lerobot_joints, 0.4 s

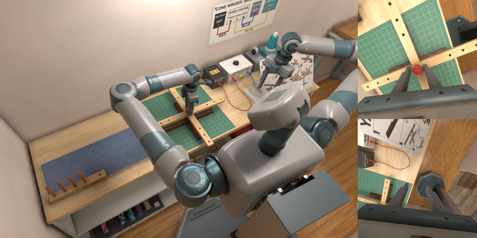R joints 135 73 -123 131 -67 85 -51, 407 -351 249, -3 14 -99, -97 -25 0, 60. L joints 91 15 -98 101 89 -82 -16, 556 -11 96, 0 0 -100, -98 19 0, 45. Torso joints 732. Base. Camera -155 410 1101, 54 -27 -80, -42 -90 3
{"right_j1.pos": 135.4, "right_j2.pos": 72.8, "right_j3.pos": -122.5, "right_j4.pos": 130.9, "right_j5.pos": -67.3, "right_j6.pos": 85.2, "right_j7.pos": -50.5, "right_grip.pos": 47, "left_j1.pos": 91.1, "left_j2.pos": 15.2, "left_j3.pos": -97.7, "left_j4.pos": 100.6, "left_j5.pos": 89.4, "left_j6.pos": -82.3, "left_j7.pos": -15.8, "left_grip.pos": 35, "t1.pos": 732.2, "forward.pos": 0.0, "left.pos": 0.0, "turn_left.pos": 0.0}

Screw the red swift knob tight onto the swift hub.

{"right_j1.pos": 135.4, "right_j2.pos": 72.8, "right_j3.pos": -122.4, "right_j4.pos": 130.9, "right_j5.pos": -67.2, "right_j6.pos": 85.3, "right_j7.pos": -50.5, "right_grip.pos": 47, "left_j1.pos": 91.3, "left_j2.pos": 15.1, "left_j3.pos": -97.7, "left_j4.pos": 100.4, "left_j5.pos": 89.6, "left_j6.pos": -82.4, "left_j7.pos": 39.7, "left_grip.pos": 35, "t1.pos": 732.1, "forward.pos": 0.0, "left.pos": -0.1, "turn_left.pos": 0.0}
